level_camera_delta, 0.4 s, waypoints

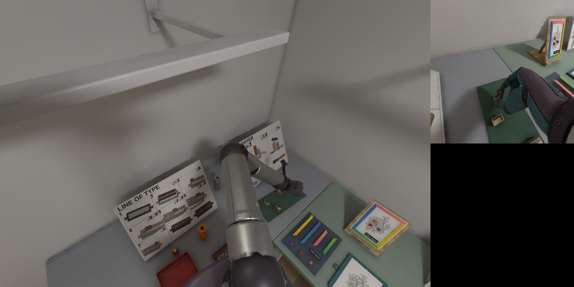R 424 904 607, 8 88 46, 98 0 -18, 12, tips 15 27 124, 15 65 125, 7 43 65, -10 41 57, -21 40 52. Base. Camera 972, 0 69 73, 100 0 0

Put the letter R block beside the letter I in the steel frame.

R493480496500488499488t501514496i503487496m500501498r500501499l500501499 B500500500
